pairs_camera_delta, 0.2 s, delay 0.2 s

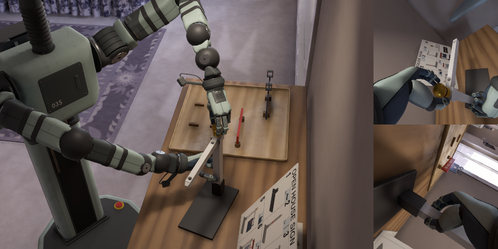R 98 164 1473, 83 55 -7, 45 -60 66, 19, tips 13 23 104, 20 54 106, 5 54 105, -9 36 47. L 89 7 1333, 4 76 65, -36 -60 72, 38, tips 13 -14 104, 20 -64 105, 5 -64 105, -8 -33 54. Base. Camera 1918, -5 -76 -65

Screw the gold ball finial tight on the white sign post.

R: position x=+0 y=+1 z=-1 grip=-15 thumb thumb_x=+2 thumb_y=+16 thumb_z=-5 index index_x=-1 index_y=-9 index_z=-3 middle middle_x=+0 middle_y=-9 middle_z=-4 ring ring_x=+0 ring_y=+0 ring_z=+0 | L: position x=+1 y=+1 z=-2 rotation rx=-1.8 ry=-35.4 rz=-30.9 grip=-3 thumb thumb_x=+0 thumb_y=-3 thumb_z=+0 index index_x=+0 index_y=+2 index_z=+0 middle middle_x=+0 middle_y=+3 middle_z=+0 ring ring_x=+0 ring_y=+0 ring_z=+0 | base forward=+0 left=+0 turn_left=+0.0
